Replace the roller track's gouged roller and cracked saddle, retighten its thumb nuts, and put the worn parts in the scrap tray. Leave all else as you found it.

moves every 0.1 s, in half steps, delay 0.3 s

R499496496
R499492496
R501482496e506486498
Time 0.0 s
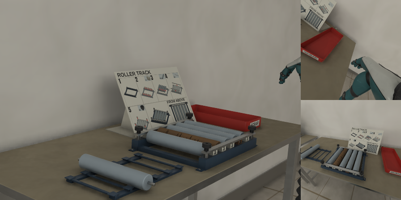C511 R678577799500600500427500568096t515488623i521606624m504606625r487607622l472604602e740595771

R501470496e507474494
R503456495502500501500e510462491
R504442493503500503500e506454492
R506424490503500505500e501444498
R508416490503500505500e503438497
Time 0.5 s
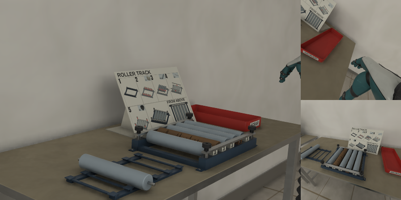C511 R678575799500600500427500568096t515488623i521606624m504606625r487607622l472604602e740593770

R508422490503500503500e509438495
R508428490505500503500e513440494
R506428490e513442494
R506428490503500503500e513440494
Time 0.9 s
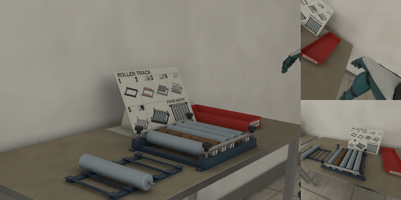C511 R680562798497600502427496568096t515488623i521606624m504606625r487607622l472604602e739583770

R506426490503500503500e513438494
R504426491e513438494
R504428491503500503500e513440494
R504434493502500501500e513442494
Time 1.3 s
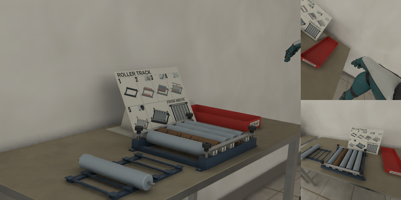C511 R681549797495600504427493568096t515488623i521606624m504606625r487607622l472604602e740571769

R504434493502500501500e514442496
R504432493502500501500e514440496
R502434491e514442496
R502434491502500501500e514440496
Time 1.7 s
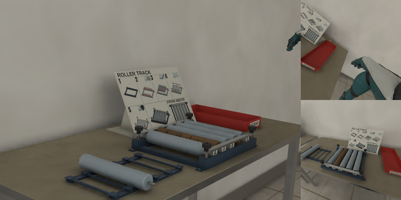C511 R682536796493600506427491568096t515488623i521606624m504606625r487607622l472604602e740560768

R500436494e514442496
R501440496e514444496
R499450496e521448494
R499464496e523460494
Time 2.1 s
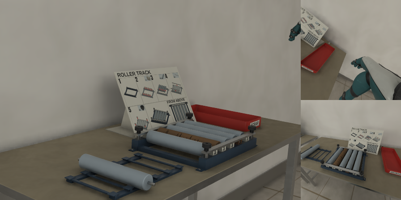C511 R683524795491599507427489567096t515488623i521606624m504606625r487607622l472604602e741549767

R499478496
hold
hold
hold
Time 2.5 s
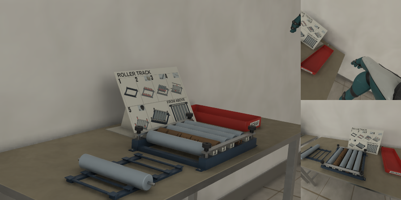C511 R684514794491599508427488567096t515488623i521606624m504606625r487607622l472604602e742540767

hold
hold
B500501500
R497494497 B499506502
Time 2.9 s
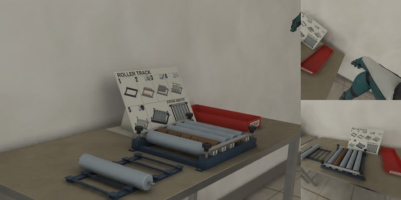C511 R684514794491599507427489567096t515488623i521606624m504606625r487607622l472604602e742539767

B497512504
B495520507
R493490489502500501500 B494526509
B492532511
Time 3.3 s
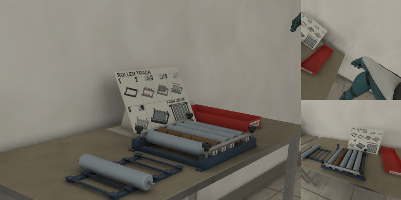C511 R683514794491599507427489567096t515488623i521606624m504606625r487607622l472604602e741539766

B491538513
B490543515
B488548517
B487553518
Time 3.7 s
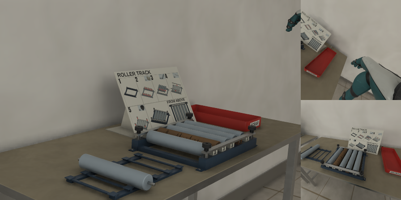C511 R674514784491599508425488565096t515488623i521606624m504606625r487607622l472604602e733539758

B486556519
B485560520
B485562522
B485563522
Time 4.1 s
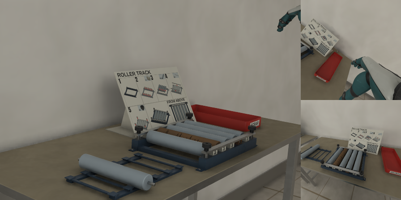C511 R659514765490599507422488562096t515488623i521606624m504606625r487607622l472604602e719539742

B484564522
B483565522
B484564522
B485563522
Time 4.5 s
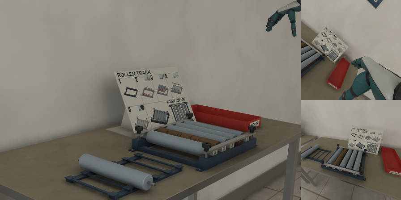C511 R639514739490599507419488557096t515488623i521606624m504606625r487607622l472604602e702539720

B485563522
B485559521
B486556519
B487553518
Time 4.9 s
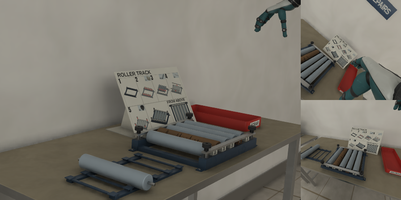C511 R621514710489599506415488552096t515488623i521606624m504606625r487607622l472604602e685539695

B488548516
B489543515
B491537513
B493532511
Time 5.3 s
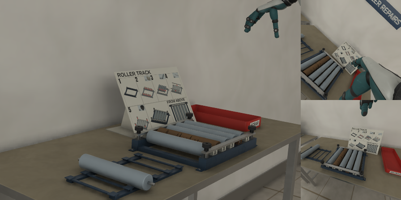C511 R606513684489599506412488547096t515488623i521606624m504606625r487607622l472604602e671539673

B494525509
B496518507
B497511504
B499505501
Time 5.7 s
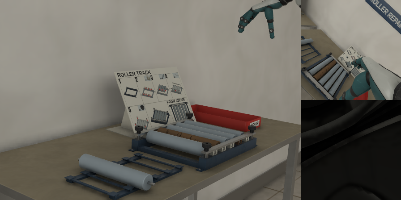C511 R597513666489599505411488543096t515488623i521606624m504606625r487607622l472604602e663539657

hold
hold
hold
hold
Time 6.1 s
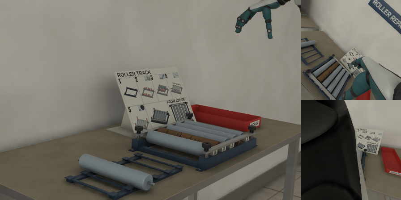C511 R594513660489599505410488542096t515488623i521606624m504606625r487607622l472604602e660539652

hold
hold
hold
hold
